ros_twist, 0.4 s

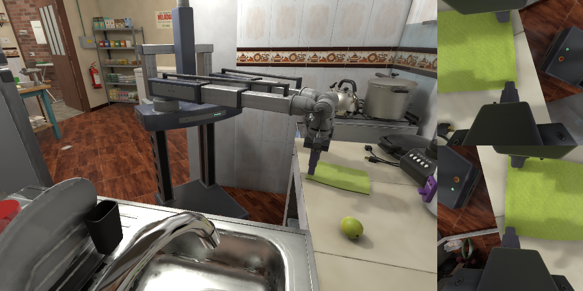R 728 140 30, 0 0 -100, 87 48 0, 0. L 664 256 30, 0 0 -100, -87 -49 0, 0. Camera 1167 -526 474, -78 47 -42, 52 86 -1

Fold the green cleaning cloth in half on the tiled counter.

right_twist: {linear: {x: 0.006, y: 0.002, z: 0.000}, angular: {x: 0.00, y: 0.00, z: 0.05}}
right_gripper: {position: 0.024}
left_twist: {linear: {x: 0.000, y: 0.005, z: 0.000}, angular: {x: 0.00, y: 0.01, z: 0.06}}
left_gripper: {position: 0.024}
